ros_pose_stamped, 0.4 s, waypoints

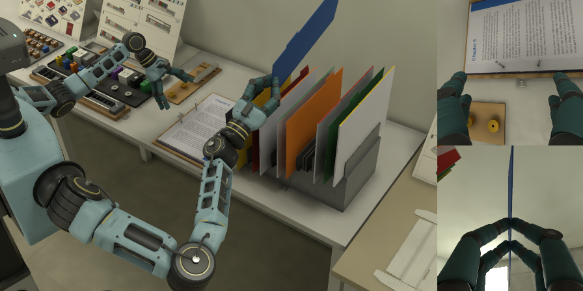R 626 -236 401, 90 16 41, -29 92 28, 0, tips 19 -4 130, 19 6 130, -19 5 130, -19 -5 130. L 635 259 96, 32 -44 -84, -94 -23 -24, 112, tips 19 66 131, 19 -66 131, -19 -66 131, -19 66 131. Base. Camera -123 -1065 1211, 42 61 -67, 79 -62 -7
right_pose: {position: {x: 0.6265, y: -0.2364, z: 0.4006}, orientation: {x: 0.037, y: 0.543, z: 0.202, w: 0.814}}
right_gripper: {position: 0.0000}
right_thumb: {thumb_x: 0.0186, thumb_y: -0.0040, thumb_z: 0.1299}
right_index: {index_x: 0.0186, index_y: 0.0063, index_z: 0.1301}
right_middle: {middle_x: -0.0186, middle_y: 0.0054, middle_z: 0.1302}
right_ring: {ring_x: -0.0186, ring_y: -0.0051, ring_z: 0.1295}
left_pose: {position: {x: 0.6346, y: 0.2590, z: 0.0957}, orientation: {x: 0.735, y: -0.615, z: 0.277, w: 0.068}}
left_gripper: {position: 0.1117}
left_thumb: {thumb_x: 0.0186, thumb_y: 0.0661, thumb_z: 0.1310}
left_index: {index_x: 0.0186, index_y: -0.0661, index_z: 0.1311}
left_middle: {middle_x: -0.0186, middle_y: -0.0660, middle_z: 0.1311}
left_ring: {ring_x: -0.0186, ring_y: 0.0661, ring_z: 0.1310}
base: {forward: 0.0000, left: 0.0000, turn_left: 0.000}

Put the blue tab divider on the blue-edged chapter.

right_pose: {position: {x: 0.5854, y: -0.0871, z: 0.3271}, orientation: {x: 0.169, y: 0.566, z: 0.344, w: 0.730}}
right_thumb: {thumb_x: 0.0186, thumb_y: 0.0204, thumb_z: 0.1133}
right_index: {index_x: 0.0186, index_y: -0.0296, index_z: 0.1022}
right_middle: {middle_x: -0.0186, middle_y: -0.0307, middle_z: 0.1013}
right_ring: {ring_x: -0.0186, ring_y: 0.0286, ring_z: 0.1027}
left_pose: {position: {x: 0.6347, y: 0.2593, z: 0.0954}, orientation: {x: 0.735, y: -0.615, z: 0.277, w: 0.068}}
left_middle: {middle_x: -0.0186, middle_y: -0.0661, middle_z: 0.1310}
base: {forward: 0.0000, left: 0.0001, turn_left: 0.000}
